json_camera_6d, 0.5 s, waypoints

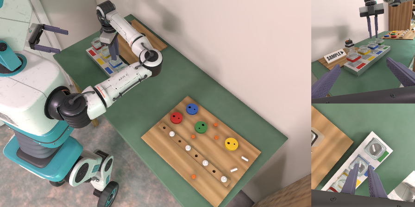R -198 -237 1180, 0 53 85, -29 81 -51, 24. L -488 -323 1246, 97 19 12, -10 84 -53, 128. Base. Camera 996, 0 -54 -84
{"right": {"position": [-0.198, -0.237, 1.180], "rotation": [0.956, 0.249, -0.158, -0.295, 0.808, -0.510], "gripper": 0.024}, "left": {"position": [-0.488, -0.323, 1.246], "rotation": [0.206, -0.507, -0.837, -0.099, 0.840, -0.534], "gripper": 0.128}, "base": [0.000, 0.000, 0.000]}

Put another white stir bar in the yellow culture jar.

{"right": {"position": [-0.135, -0.164, 1.134], "rotation": [0.940, 0.287, -0.185, -0.341, 0.792, -0.507], "gripper": 0.028}, "left": {"position": [-0.488, -0.323, 1.246], "rotation": [0.207, -0.507, -0.837, -0.099, 0.840, -0.534], "gripper": 0.128}, "base": [0.000, 0.000, 0.000]}
